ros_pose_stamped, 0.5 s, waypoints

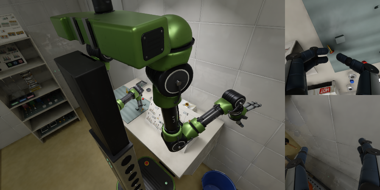R 539 -436 294, 78 -37 -50, 51 -9 86, 126, tips 0 -75 146, 12 74 147, -12 74 147. L 321 318 79, 0 0 -100, 43 90 0, 17, tips 0 17 129, 12 -18 130, -12 -17 130. Base. Camera -224 -472 939, 48 63 -61, 73 -67 -12
right_pose: {position: {x: 0.5391, y: -0.4359, z: 0.2941}, orientation: {x: 0.699, y: 0.513, z: 0.237, w: 0.438}}
right_gripper: {position: 0.1261}
right_thumb: {thumb_x: 0.0000, thumb_y: -0.0749, thumb_z: 0.1456}
right_index: {index_x: 0.0115, index_y: 0.0737, index_z: 0.1467}
right_middle: {middle_x: -0.0115, middle_y: 0.0737, middle_z: 0.1467}
left_pose: {position: {x: 0.3209, y: 0.3178, z: 0.0786}, orientation: {x: -0.218, y: -0.976, z: -0.001, w: 0.001}}
left_gripper: {position: 0.0174}
left_thumb: {thumb_x: 0.0000, thumb_y: 0.0173, thumb_z: 0.1289}
left_index: {index_x: 0.0115, index_y: -0.0176, index_z: 0.1302}
left_middle: {middle_x: -0.0115, middle_y: -0.0168, middle_z: 0.1300}
base: {forward: 0.0000, left: 0.0000, turn_left: 0.000}

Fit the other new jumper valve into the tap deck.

right_pose: {position: {x: 0.5390, y: -0.4360, z: 0.2942}, orientation: {x: 0.699, y: 0.513, z: 0.237, w: 0.438}}
right_thumb: {thumb_x: 0.0000, thumb_y: -0.0748, thumb_z: 0.1456}
right_index: {index_x: 0.0115, index_y: 0.0736, index_z: 0.1468}
right_middle: {middle_x: -0.0115, middle_y: 0.0736, middle_z: 0.1468}
left_pose: {position: {x: 0.3204, y: 0.3042, z: 0.0088}, orientation: {x: -0.190, y: -0.982, z: 0.000, w: -0.002}}
left_gripper: {position: 0.0172}
left_thumb: {thumb_x: 0.0000, thumb_y: 0.0174, thumb_z: 0.1298}
left_index: {index_x: 0.0115, index_y: -0.0168, index_z: 0.1304}
left_middle: {middle_x: -0.0115, middle_y: -0.0165, middle_z: 0.1311}
